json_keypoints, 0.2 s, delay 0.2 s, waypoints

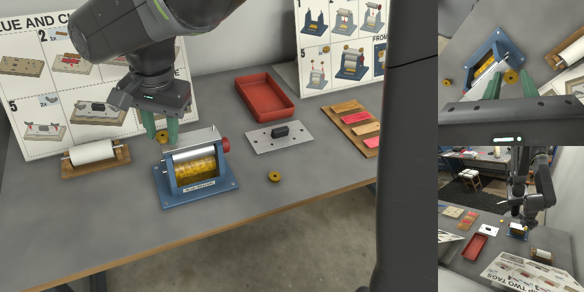R 583 -11 133, 0 0 -100, 86 51 0, 35. Base. Camera 210 187 535, 50 -47 -72, -66 -75 2
{"arm": {"points": [582.5, -10.9, 253.3, 559.0, -24.6, 133.2, 606.0, 3.5, 133.3]}, "base": [0.0, 0.0, 0.000]}

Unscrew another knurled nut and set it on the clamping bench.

{"arm": {"points": [582.3, -10.6, 253.4, 572.9, -13.9, 133.4, 591.6, -6.8, 133.5]}, "base": [0.2, -0.2, 0.000]}
